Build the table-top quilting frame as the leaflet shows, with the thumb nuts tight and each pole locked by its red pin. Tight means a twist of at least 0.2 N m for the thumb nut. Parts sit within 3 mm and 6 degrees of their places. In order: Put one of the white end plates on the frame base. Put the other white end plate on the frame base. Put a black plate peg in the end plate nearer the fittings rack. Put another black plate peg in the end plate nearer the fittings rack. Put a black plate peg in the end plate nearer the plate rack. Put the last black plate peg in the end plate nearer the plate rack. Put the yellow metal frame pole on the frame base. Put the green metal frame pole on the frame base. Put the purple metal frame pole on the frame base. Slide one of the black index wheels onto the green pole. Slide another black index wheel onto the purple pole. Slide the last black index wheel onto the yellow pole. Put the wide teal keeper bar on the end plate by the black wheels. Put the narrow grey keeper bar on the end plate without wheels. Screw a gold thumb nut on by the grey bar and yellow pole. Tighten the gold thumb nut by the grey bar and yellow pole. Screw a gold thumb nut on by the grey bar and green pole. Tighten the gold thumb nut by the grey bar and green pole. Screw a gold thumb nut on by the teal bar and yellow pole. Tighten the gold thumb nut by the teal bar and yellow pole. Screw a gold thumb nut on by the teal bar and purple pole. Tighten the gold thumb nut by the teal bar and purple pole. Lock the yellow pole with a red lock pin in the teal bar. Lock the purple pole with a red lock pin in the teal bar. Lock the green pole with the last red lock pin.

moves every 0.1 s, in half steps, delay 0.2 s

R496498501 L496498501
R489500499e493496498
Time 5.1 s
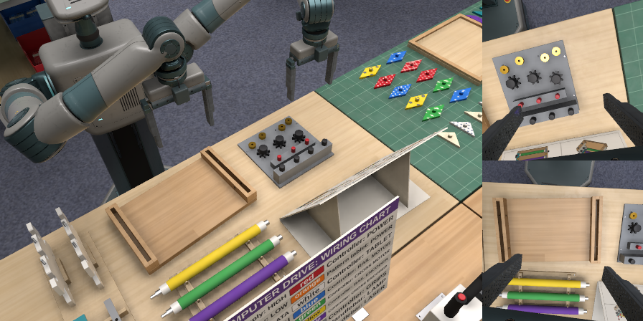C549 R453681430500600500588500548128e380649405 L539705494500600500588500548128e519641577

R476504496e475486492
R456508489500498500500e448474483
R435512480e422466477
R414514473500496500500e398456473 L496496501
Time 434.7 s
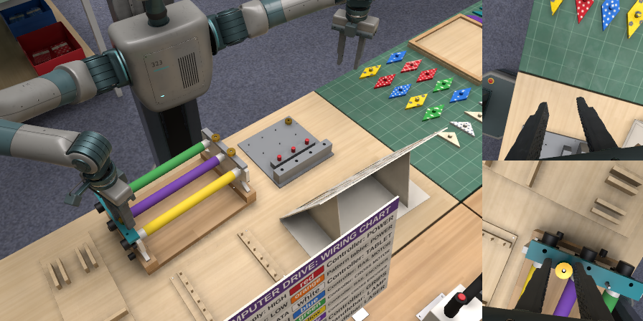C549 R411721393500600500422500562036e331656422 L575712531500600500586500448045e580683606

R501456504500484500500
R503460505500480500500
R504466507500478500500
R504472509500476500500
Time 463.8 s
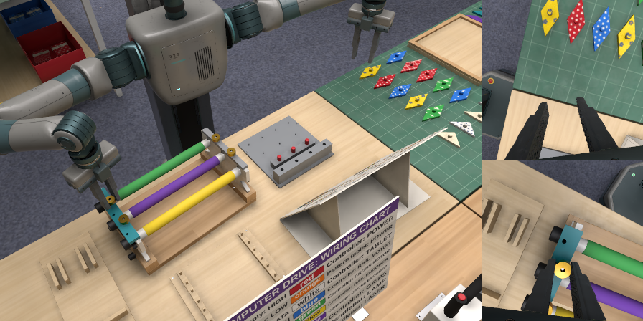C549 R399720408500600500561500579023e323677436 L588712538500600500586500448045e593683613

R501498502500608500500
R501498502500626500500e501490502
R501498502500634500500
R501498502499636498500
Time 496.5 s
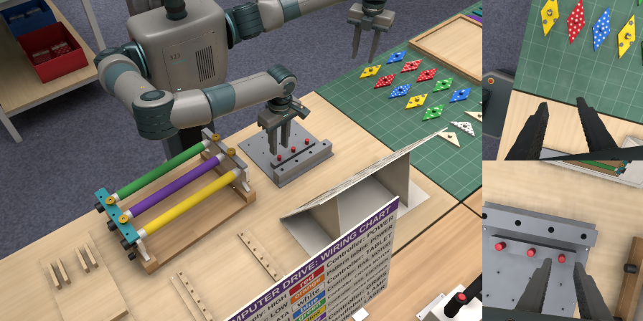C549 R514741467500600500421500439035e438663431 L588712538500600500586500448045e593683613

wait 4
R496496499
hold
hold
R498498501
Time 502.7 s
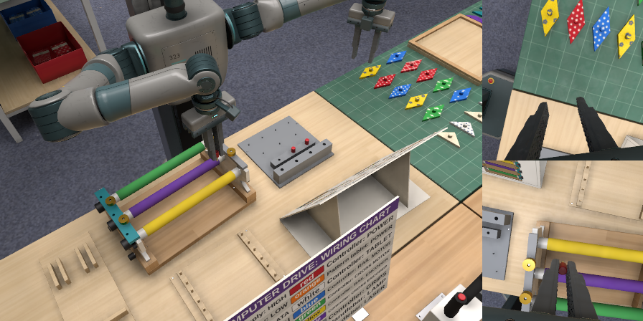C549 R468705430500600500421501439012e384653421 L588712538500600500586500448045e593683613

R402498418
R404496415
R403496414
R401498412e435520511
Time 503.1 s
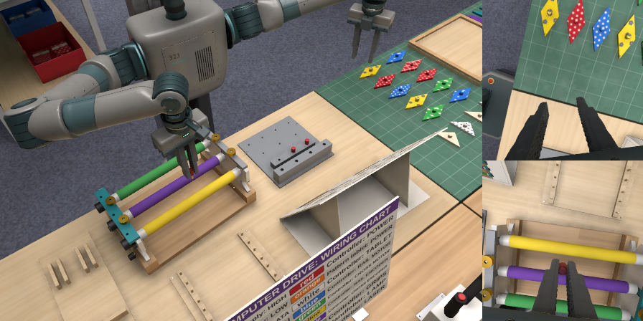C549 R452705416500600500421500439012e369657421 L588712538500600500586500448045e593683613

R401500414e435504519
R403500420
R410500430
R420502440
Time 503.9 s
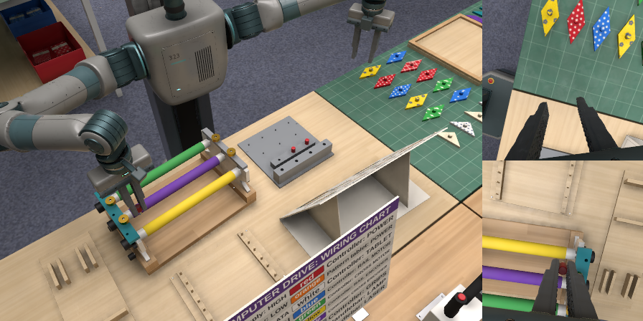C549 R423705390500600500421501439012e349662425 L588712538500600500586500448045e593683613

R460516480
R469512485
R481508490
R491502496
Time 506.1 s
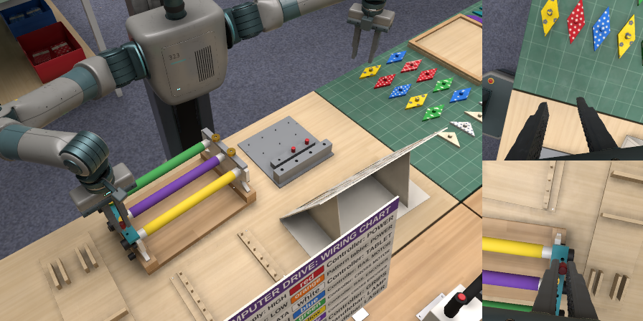C549 R414712384500600500421500439012e343666426 L588712538500600500586500448045e593683613

R499508502
hold
hold
hold
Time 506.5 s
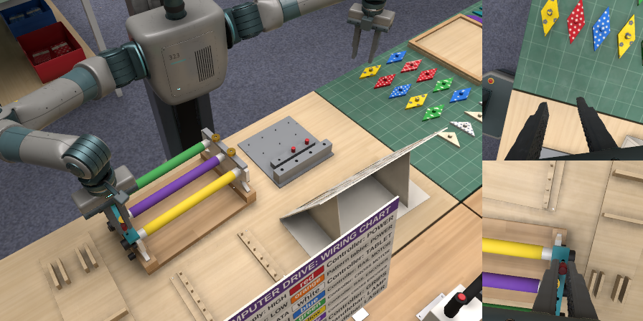C549 R414714384500600500421500439012e343667426 L588712538500600500586500448045e593683613

R496500501
R496502501
R496506501
R499506502
R499506502
R499506502
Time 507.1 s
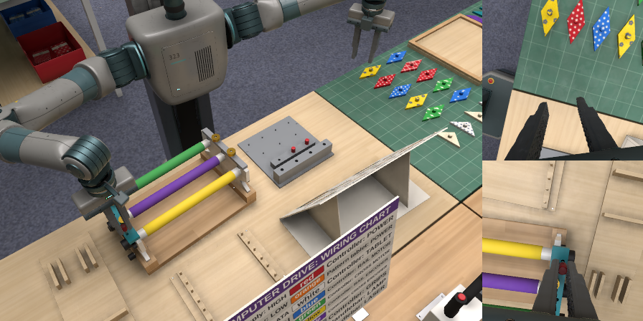C549 R414715384500600500421500439012e342668426 L588712538500600500586500448045e593683613

R498506501
R496506501
R496504501
R498502501
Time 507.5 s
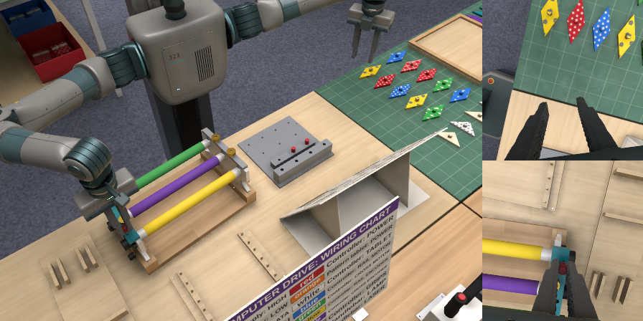C549 R414716384500600500421500439012e342668426 L588712538500600500586500448045e593683613

hold
hold
hold
hold
R497502503
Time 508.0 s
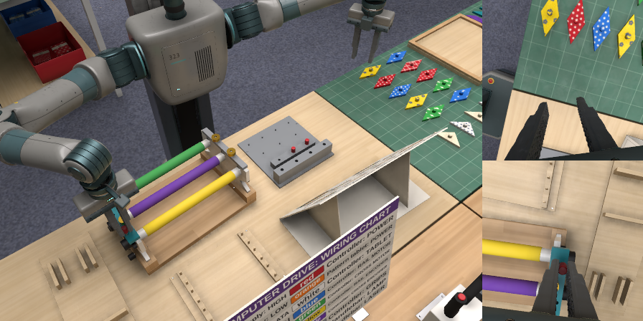C549 R414717384500600500421500439012e342669426 L588712538500600500586500448045e593683613

R497506503
R498510501
R498510501
R501510502
R501508502
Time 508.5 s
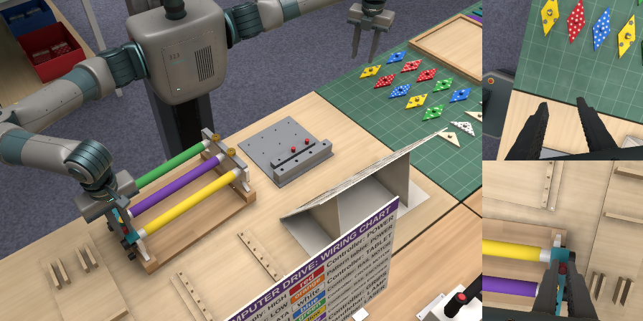C549 R414718384500600500421500439012e342669426 L588712538500600500586500448045e593683613

R501508502
R499506502
R499504502
hold
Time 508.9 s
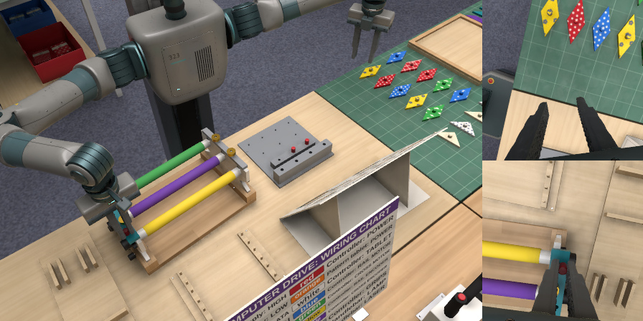C549 R414720384500600500421500439012e342670426 L588712538500600500586500448045e593683613

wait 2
R498500501
R498502501
R498504501
hold
R498506501
R498508501
R496510501
hold
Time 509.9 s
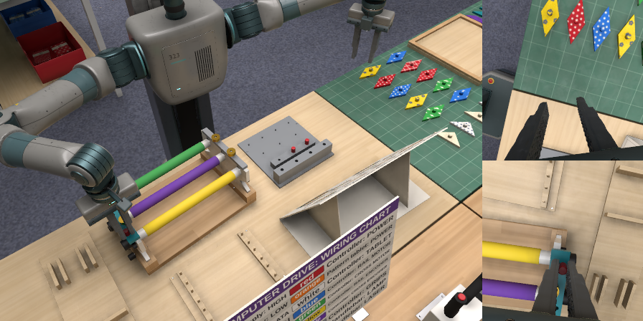C549 R414721384500600500421500439012e341670426 L588712538500600500586500448045e593683613

hold
R496512501
R496514501
R496516501
R496518501
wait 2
R496516501
R498512501
R498510501
R496506501
R496504501
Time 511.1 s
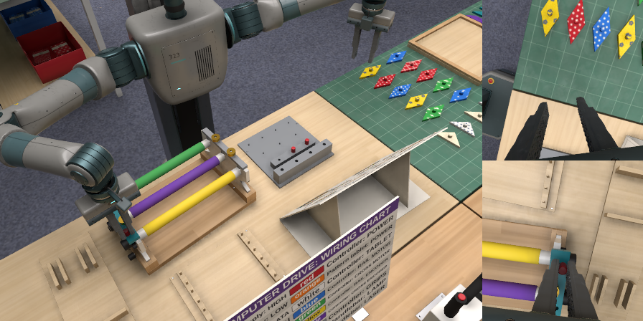C549 R414721384500600500421500439012e341670426 L588712538500600500586500448045e593683613

R496500501
R497496503
R499494502
R499494502
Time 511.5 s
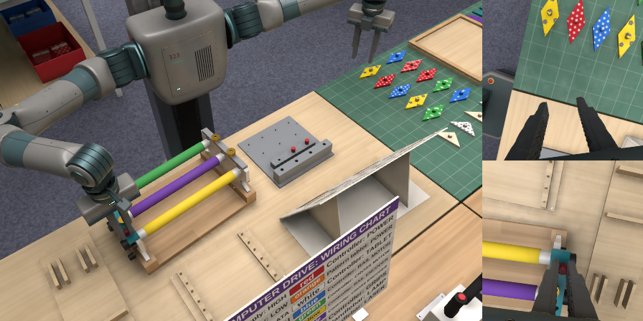C549 R414721384500600500421500439012e341670426 L588712538500600500586500448045e593683613

hold
hold
hold
hold
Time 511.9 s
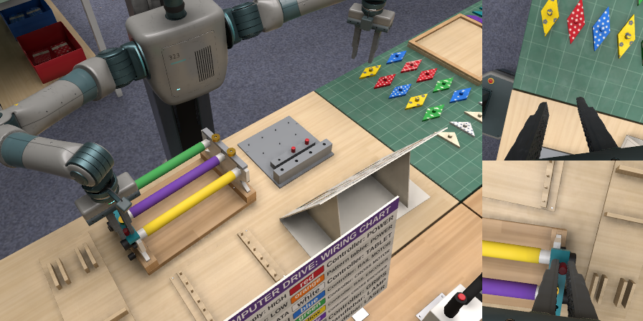C549 R414720384500600500421500439012e341670426 L588712538500600500586500448045e593683613

R498502501
R499506502
R499508502
R499510502
R499512502
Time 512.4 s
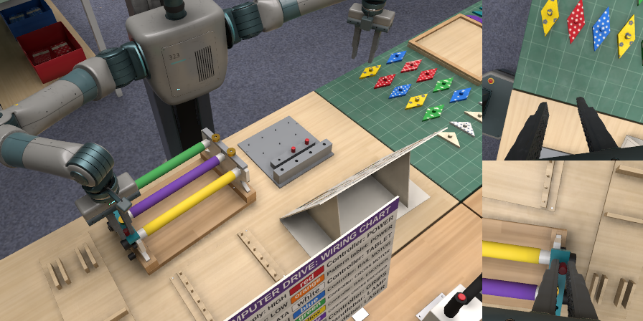C549 R414721384500600500421500439012e341670426 L588712538500600500586500448045e593683613

R499516502
R497520503
R496522501e498504501
R496526501
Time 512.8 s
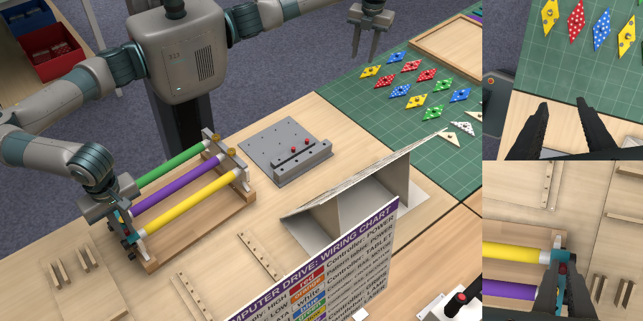C549 R414721384500600499421500439012e341670426 L588712538500600500586500448045e593683613

R496530501
hold
hold
hold
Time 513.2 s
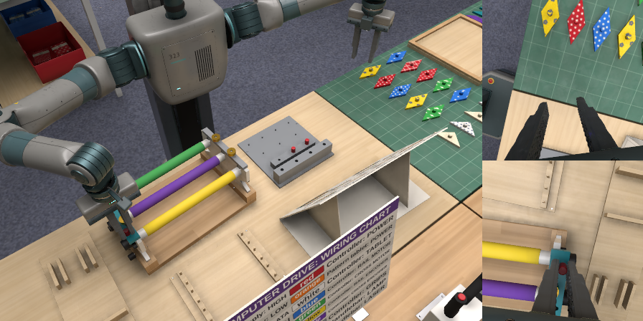C549 R414721384500600499421500439013e341670426 L588712538500600500586500448045e593683613

R497526503
R497522503
R496518501
R496514501
R496512501
R496508501
R497504503
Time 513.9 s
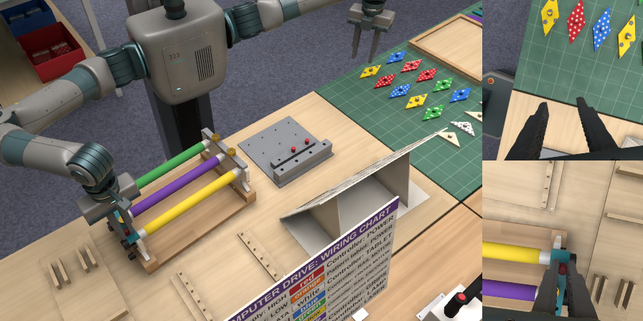C549 R414721384500600499421500439012e341670426 L588712538500600500586500448045e593683613

R497500503
R497496503
R497494503
R499492502
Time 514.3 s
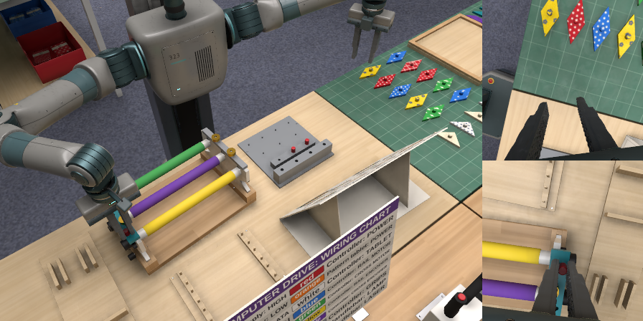C549 R414721384500600500421500439012e341670426 L588712538500600500586500448045e593683613

hold
R499496502
hold
hold
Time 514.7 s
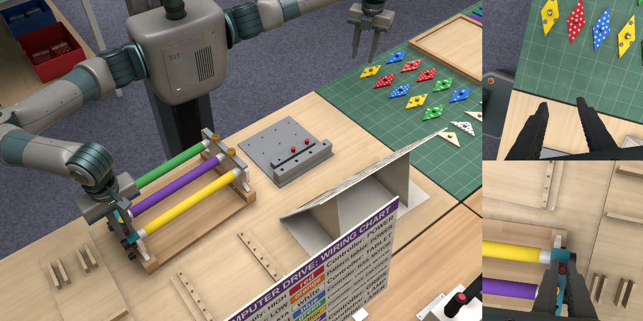C549 R414720384500600500421500439012e341670426 L588712538500600500586500448045e593683613

hold
hold
R497500503
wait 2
R497502503
R497504503
R497506503
R497506503
hold
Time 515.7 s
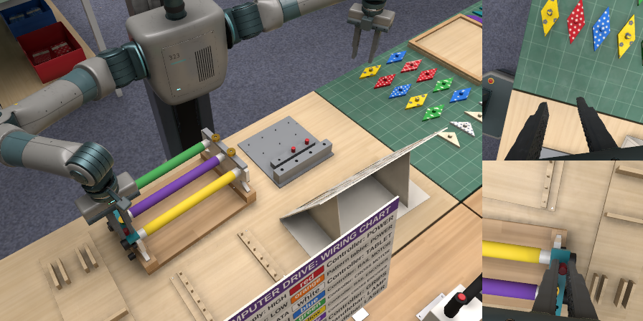C549 R414720384500600500421500439012e341670426 L588712538500600500586500448045e593683613

hold
R497502503500500500516
hold
hold
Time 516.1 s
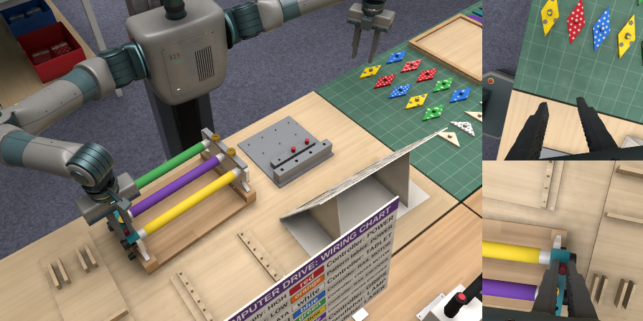C549 R414721384500600500421500439012e341670426 L588712538500600500586500448045e593683613

R499502502
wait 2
R499488502
R499474502
R499458502
R501452504
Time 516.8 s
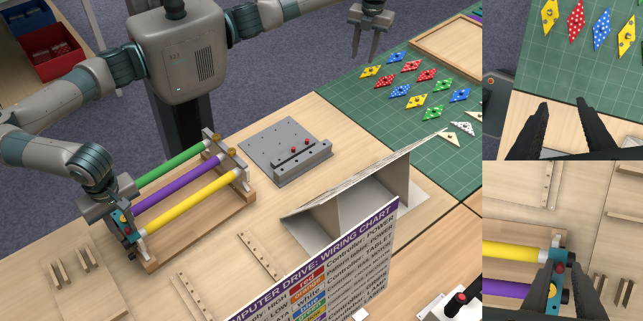C549 R413720385500600500421500439028e341670426 L588712538500600500586500448045e593683613

R511454510
R521460517
R540472533e528476495
R558482549
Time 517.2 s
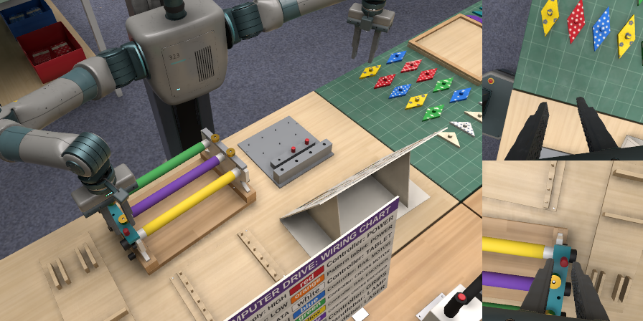C549 R414713385500600500421500439028e342667426 L588712538500600500586500448045e593683613

R577490565
R590494576
R598498582
R598500584e568476484
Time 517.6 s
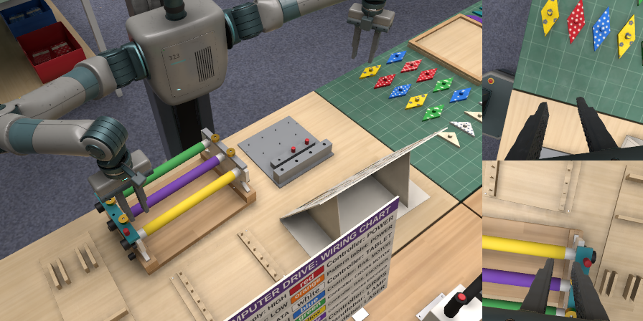C549 R424710393500600499421500439028e347664425 L588712538500600500586500448045e593683613

R599502586
R599500586
R599500586
R598498582e588472490
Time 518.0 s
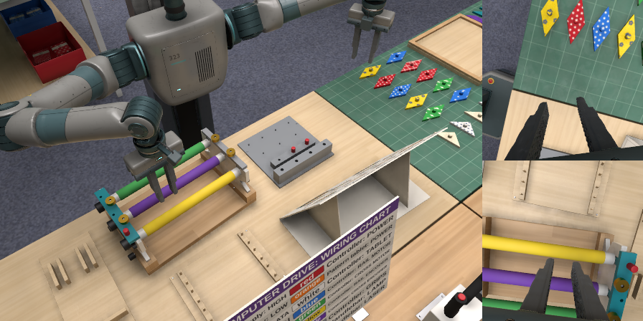C549 R441710407500600499421499439028e357660423 L588712538500600500586500448045e593683613

R598498582
R598498584
R598500584
R598500584
